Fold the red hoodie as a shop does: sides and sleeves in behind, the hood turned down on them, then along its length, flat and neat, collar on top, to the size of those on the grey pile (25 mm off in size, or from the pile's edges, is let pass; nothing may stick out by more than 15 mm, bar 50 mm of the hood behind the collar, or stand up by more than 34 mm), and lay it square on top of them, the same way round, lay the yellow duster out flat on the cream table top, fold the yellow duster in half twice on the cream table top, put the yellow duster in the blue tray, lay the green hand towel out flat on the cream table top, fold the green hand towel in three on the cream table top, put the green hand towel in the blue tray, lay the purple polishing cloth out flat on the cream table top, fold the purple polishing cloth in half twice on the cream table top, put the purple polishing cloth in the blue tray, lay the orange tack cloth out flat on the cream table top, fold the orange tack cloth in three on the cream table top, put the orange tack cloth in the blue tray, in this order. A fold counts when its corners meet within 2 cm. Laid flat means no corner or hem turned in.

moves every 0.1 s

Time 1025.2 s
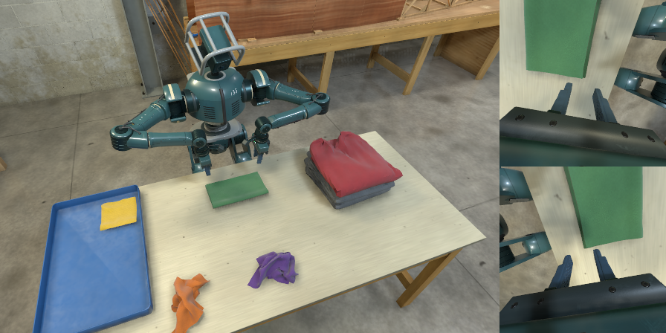C544 R451756503506599510532508406040e375690484 L511755523490599504468493594040e584695554

R502488490 L506488490
L502496497
R500500500
hold
R500502500499500500505 L499502500500500500505
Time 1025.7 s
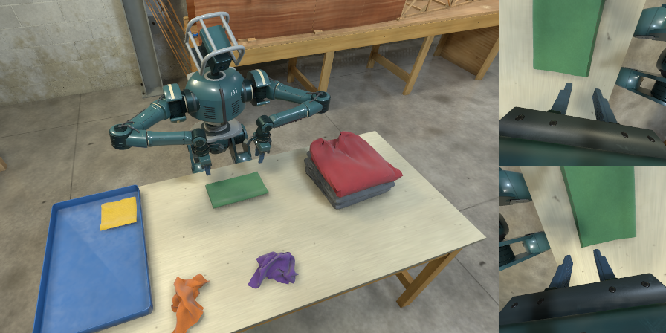C544 R452754502506599510532508406040e375689484 L512753521490599504468493594040e584694555

R501511501496500500500 L496512500497500498500
R501521502492501500497 L494522501494500495500
R501526502490501500500 L492527501492500494500
R502526502490500500500 L491528500492500495500
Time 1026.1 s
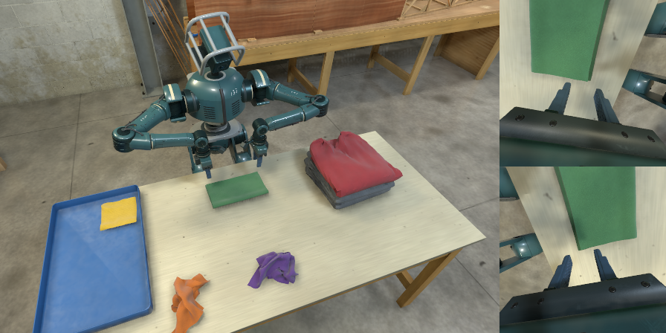C544 R452761502506600500532498405042e378692483 L510761522496600497468502595045e582697551

R502526503491500500500 L491528500492500495500
R503527503491500499500e516512493 L492528500492500494500
R503530502492500499500 L494531500493499495503
R503530500494500500500 L496531499495499497500e489517490
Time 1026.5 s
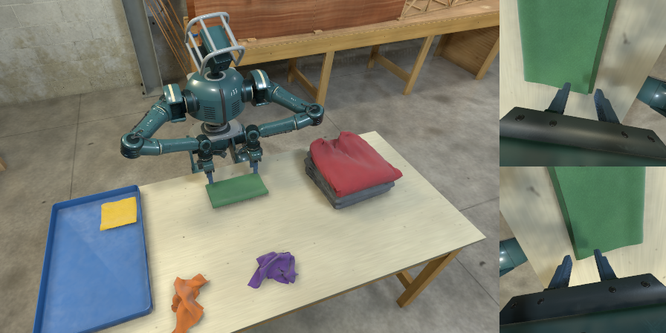C544 R453774504507599486532485406042e385698480 L506775522504599485468515594048e576705544

R502519499 L498519499498500498494
R501507500 L499506500
R500500501499500500500
hold
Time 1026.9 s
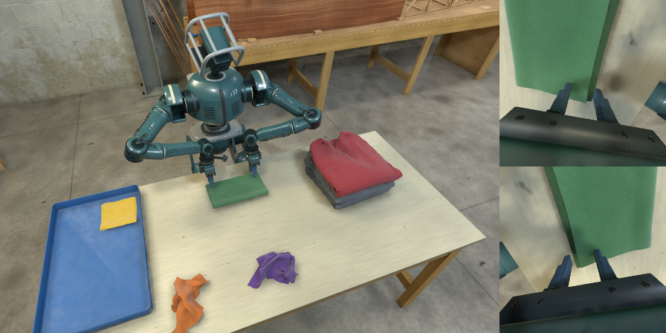C544 R454779504506598483532482407042e387702480 L506780521506598484468518593042e575707542

hold
L500500500
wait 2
R499506500 L501505502499500500500
R499512500501500501500 L501509503
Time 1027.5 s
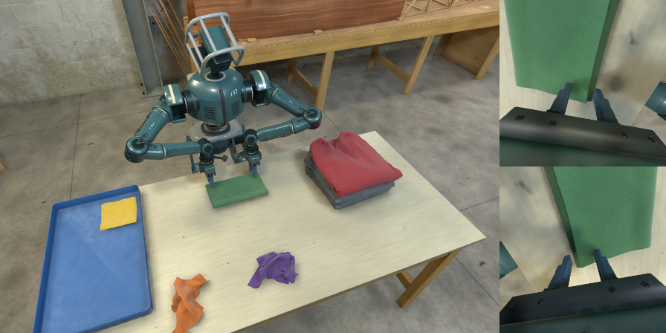C544 R454780504506598483532482407042e387702480 L506781522506598483468518593042e575708542

L501506502
R500502500500500500500 L501502501
hold
hold
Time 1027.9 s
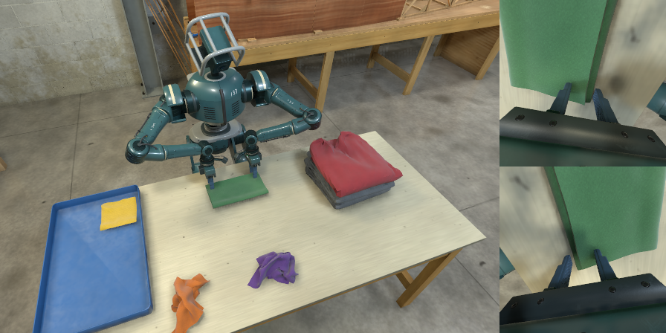C544 R453782504506598484532483407042e387704480 L506782522506598483468518593042e575709543

hold
R500501500 L500501500
R500502499 L500502500
R500503499 L500503500
R500503500 L500503499
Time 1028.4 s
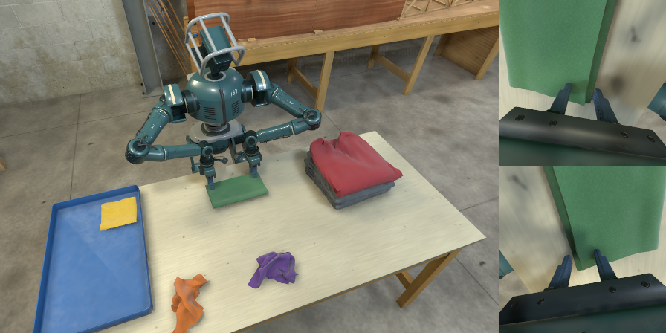C544 R453783503506598484532483407042e387704480 L506783522506598483468518593042e575709543

R500503500 L500503499
hold
R500502500
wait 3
R500502499499500500500 L500502500499500500500
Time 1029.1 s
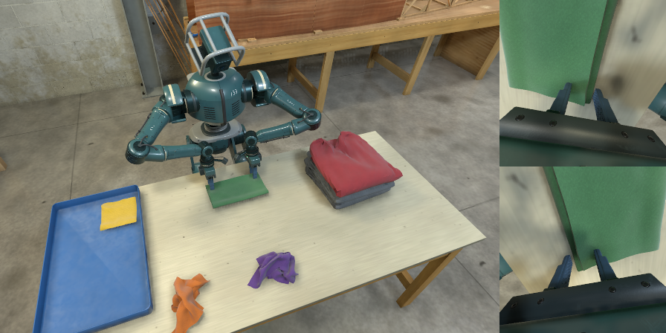C544 R453783503506598483532482407042e388704480 L506783522506598483468519593042e575710543

R500502499498500499496 L500503499498500500495
R500502499 L501502499498500499500
R501503498499500500492 L501502498498500499493
R501502498498500500500 L501502498498500499500
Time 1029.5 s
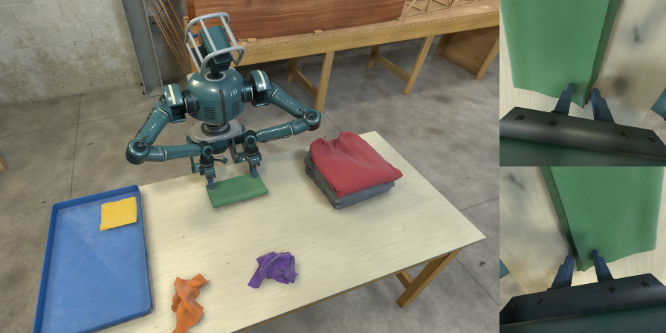C544 R454784503507598480531479407034e388705480 L506783522507598479469522592033e575710543

R500502498498500499494 L501502498498500500496
R501502497498500499500 L501502497498500500500
R500502498498500500495 L501502498498500499494
R500502497498500500500 L501502497498500499500
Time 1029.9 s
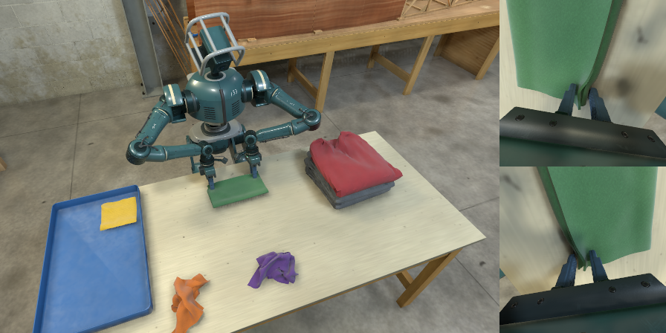C544 R454783502508597476531475408025e388705480 L507783521508597475469526591025e575710543

R500503498499500500494 L501502498499500500494
R500502497499500500500 L501503498499500499500
R500502498498500500495 L501503498498500499494
R500503497498501499500 L501502498
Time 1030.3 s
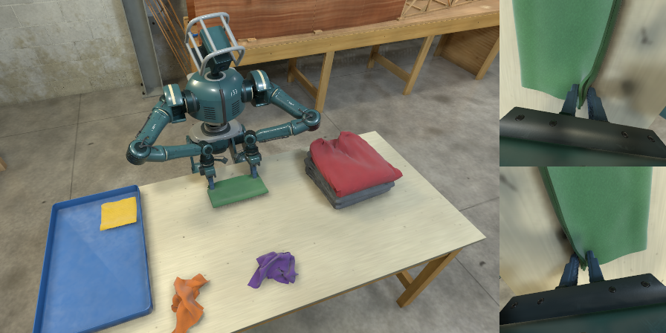C544 R455783501509596473531472409017e388706480 L507783520509596472469530591019e574711542

R500503498499501499494 L501502498499500500492
R500502497498500500500 L501502497498500499500
R499502498498500500494 L502503498
R499503498 L501503498499500499500
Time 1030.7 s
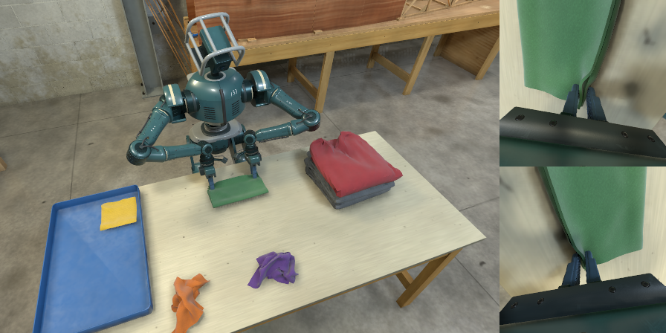C544 R455783500510595471531469410011e388706480 L507783519510595470470532590016e574711542

R499503499 L501502498499500500492
L501502499500500500500
L502503499
hold
hold
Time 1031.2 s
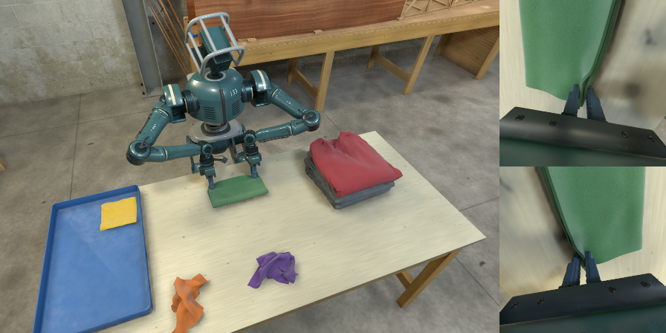C544 R455783500511595470530468410010e388706480 L507783519510594468470533589015e574711542

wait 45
R499503499500500501495
hold
hold
R499503499500500501495
R499503499500500501495
hold
hold
hold
hold
hold
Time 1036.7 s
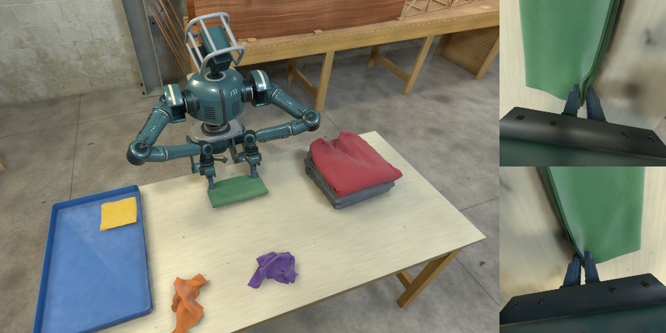C544 R455783500511595470531468410008e388706480 L507783519510594468470533589015e574711542

R499498500 L501498500
R499493500 L501493500
R499490500 L501491500
R499489500 L501490501501499499500
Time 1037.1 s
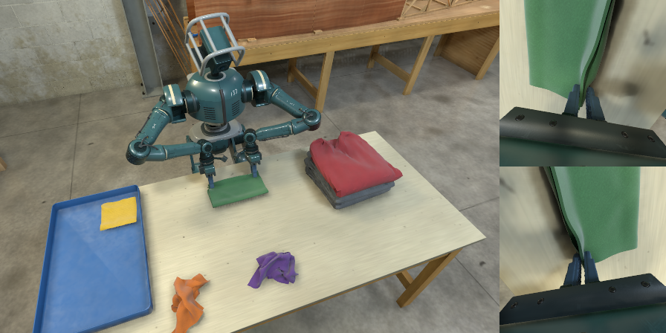C544 R455780500510595470531468410007e388705480 L507780519510595469470533590013e575709542

R499489500500501500500 L500489500
R499490500 L500490500
R499494500 L501494500
L501498500
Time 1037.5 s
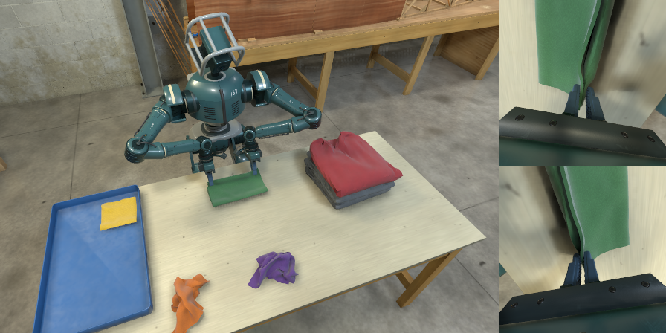C544 R454776500510595470530468410007e387702480 L508776519511595470469532590013e575707542

hold
hold
hold
R501491498501499500500 L500491498501500501500
R502482495502499500500 L499481496502501502500
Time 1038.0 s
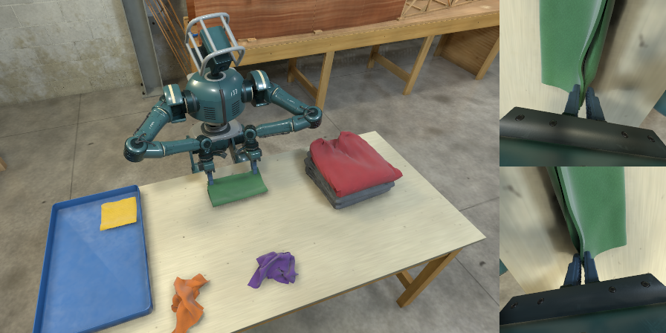C544 R455773499511595471531469410007e386701480 L507773518510595471469531590013e575706542

R503479495503500500500e497482501 L499478495503501502500
R503479495503500500500 L500478493502500502500
R504479492 L501478490
R505478488500499499500 L503477488499501501500
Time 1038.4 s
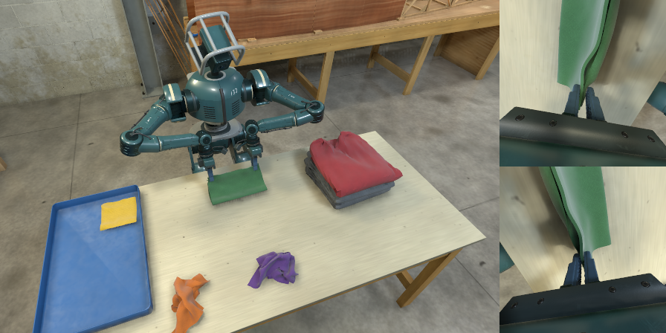C544 R456764496511596474531472409007e384694480 L508763514507596473469528591013e577699543

R505477486499499499500 L505477486
R504478486498500499500 L505478486498500501500
R504481486498500499500 L505481486497500500500
R504483485497500499500 L505484485497500499500e502487502
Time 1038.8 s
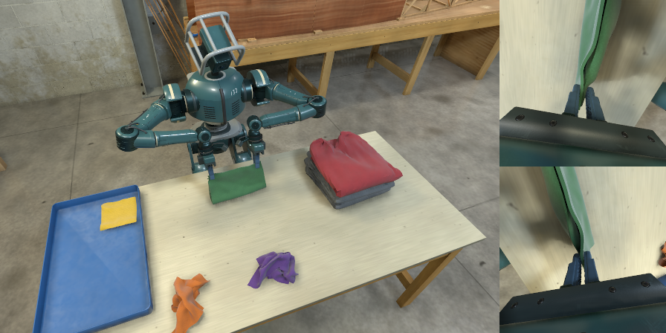C544 R458754490513595472531470410007e382689482 L510754508507595470469531590013e579694546

R505485485496500498500 L505486484497500499500
R505485485496500498500 L505485484496500499500
R505485486496500499500 L505485484496500498500
R506485485496500499500 L506485484496500498500
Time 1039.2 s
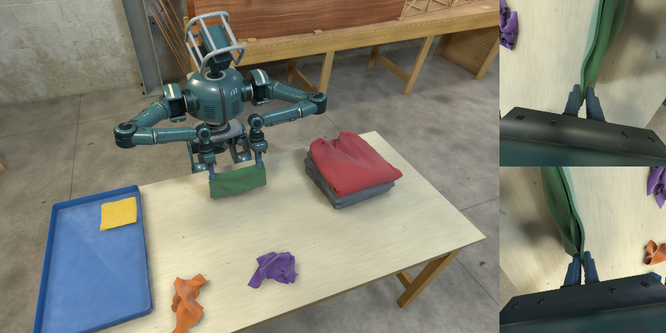C544 R461748484515593467530464412007e381685482 L512747501509593465470536588013e578689546

R506486484496500499500 L505487483496500499500
R506487482496500499500e500491501 L506487481495500499500
R505487482496500499500 L506487481496500499500
R505487482496500499500 L506488481496500499500
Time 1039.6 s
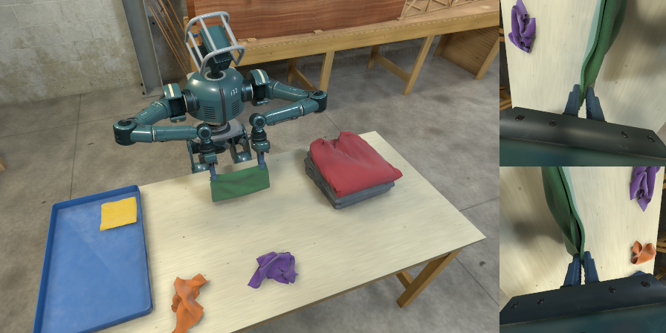C544 R463742476516591462529459414007e381682483 L515742493510591460471541586013e578687546

R506487481496500498500 L506488481496500499500
R507488480496500498500 L506487481496500498500
R506488480496500499500 L506487481496500498500
R506488481496500499500 L506488480496500499500
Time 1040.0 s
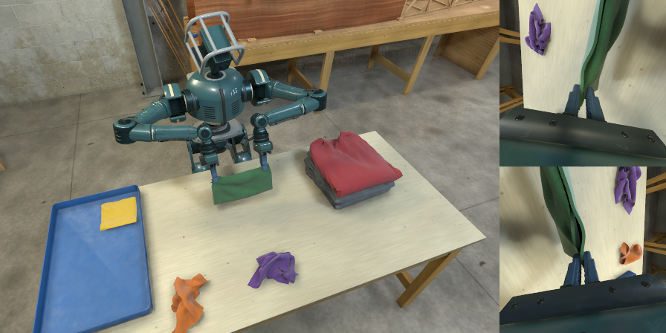C544 R466736467518589457528454416007e382681483 L518736485512588455472547584013e578685546

R506488481496500499500 L506488480496500499500
R506488482496500499500 L506488482496500499500
R503492489 L503492489
hold
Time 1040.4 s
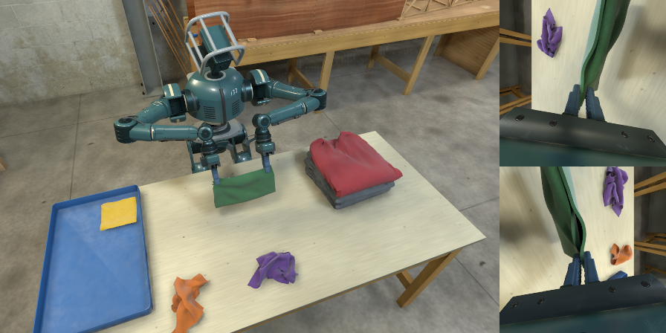C544 R468732461519587454528450418007e383679482 L520732478513587452472550582013e577684545

hold
hold
hold
hold
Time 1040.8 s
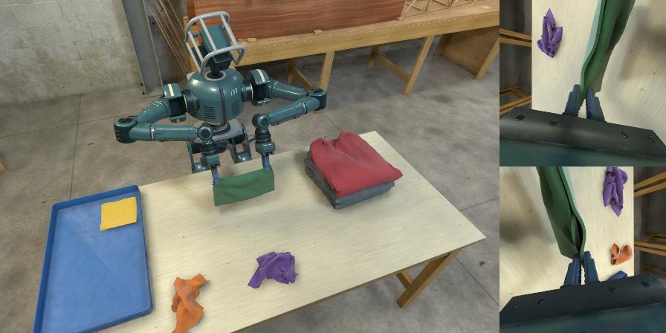C544 R468732461519587454528450418007e383679483 L520732478513587451472550582013e577684545

hold
hold
hold
hold
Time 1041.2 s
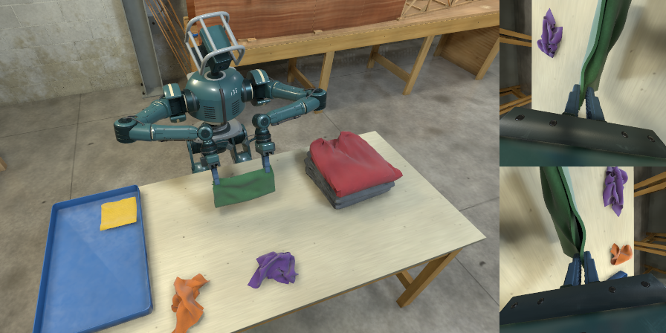C544 R468732461519587454528450418007e383680483 L520732478513587451472550582013e577684545

hold
hold
hold
hold
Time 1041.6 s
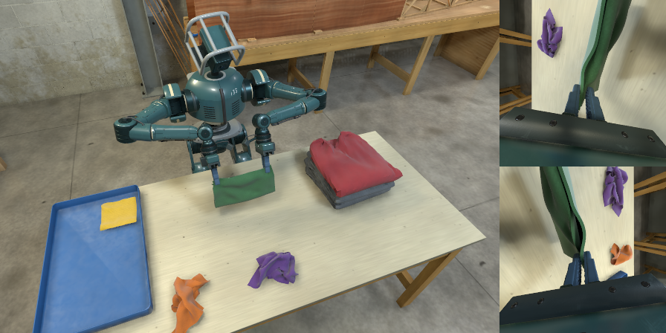C544 R468732461519587454528450418007e383680483 L520732478513587451472550582013e577684545

hold
hold
hold
hold
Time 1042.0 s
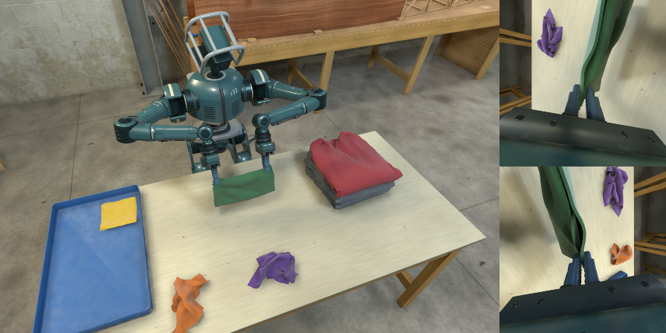C544 R468732461519587454528450418007e383680483 L520732478513587451472550582013e577684545

R500500498 L500499498
R498497486498499499500 L498497486498500499500
R495495473496499498500 L496495474496500498500e488495488
R494494468495500498500e492500503 L494494469495500498500
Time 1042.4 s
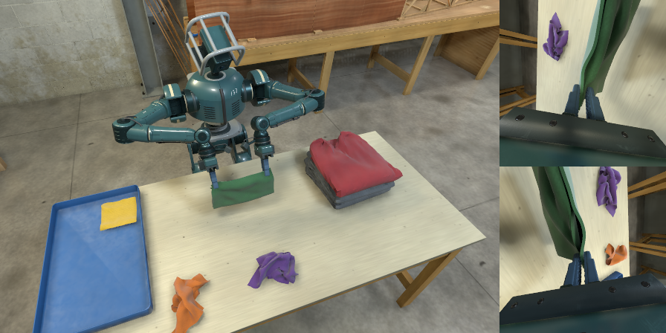C544 R467731453520585451527447420007e381681483 L519731471514585449473553580013e574683542

R494493469495500498500 L495493469495500498500
R495491470495500499500 L495494469495500499500
R495493470495500499500 L495494468495501499500
R495492469495500498500 L495493468495501498500
